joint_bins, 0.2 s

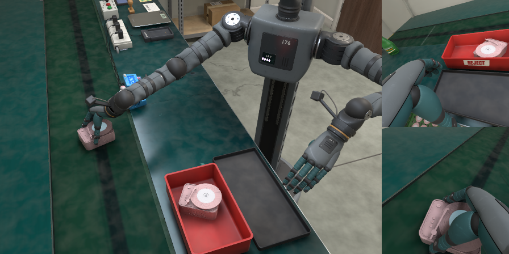R joints 59 32 -26 42 -4 -87 121, 565 -509 30, 43 -21 -88, -50 -86 -3, 83, tips 13 -1 126, 26 97 127, 2 97 128, -15 130 111, -36 120 89. L joints 88 64 -82 100 -95 50 -147, 525 193 148, 4 -32 -95, -98 17 -10, 96, tips 10 11 123, 21 -116 118, 4 -115 124, -14 -116 119, -28 -114 95. Torso joints 612. Camera 1229 219 867, -67 -34 -66, -45 89 0

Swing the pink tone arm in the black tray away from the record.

127 129 129 134 128 123 127 181 128 128 128 128 128 128 128 128 128 128 128 128 128 128 128 128 128 128 128 128 128 128 255 128 128 128 128 128 128 128 128 128 128 128 128 128 128 128 128
